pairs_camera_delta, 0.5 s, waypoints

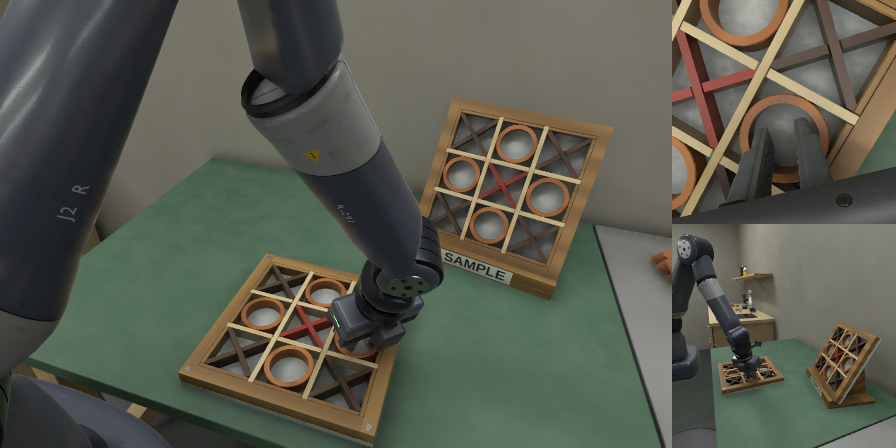R 32 166 607, -18 60 78, 89 -24 39, 20. Base. Camera 506, 2 -82 -57

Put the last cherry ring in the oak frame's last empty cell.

position x=+0 y=-36 z=-26 rotation rx=+0.0 ry=+0.0 rz=+0.0 | base forward=+0 left=+0 turn_left=+0.0
